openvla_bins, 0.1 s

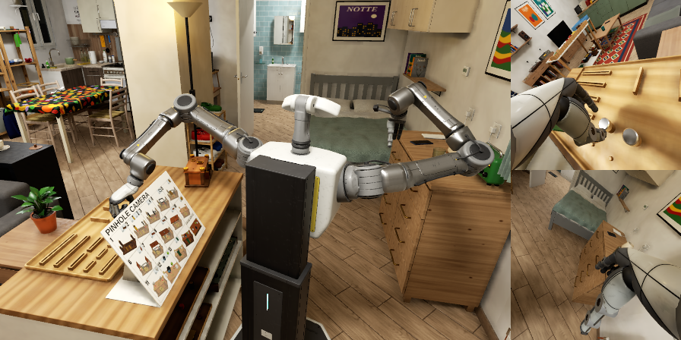R 608 -133 1429, 0 91 42, 49 -37 79, 104, tips 9 -10 133, 25 112 135, 7 113 135, -11 113 131. L -544 188 1310, 0 91 43, 78 -26 57, 23, tips 14 -23 134, 16 -78 136, 7 -47 81, -11 -44 71. Base. Camera 808, 0 -91 -42

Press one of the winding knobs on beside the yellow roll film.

128 128 128 128 128 128 255 128 128 128 128 128 128 128 128 128 128 128 128 128 133 130 128 128 128 56 128 128 128 128 128 128 128 128 128 128 128 128 128 128 128
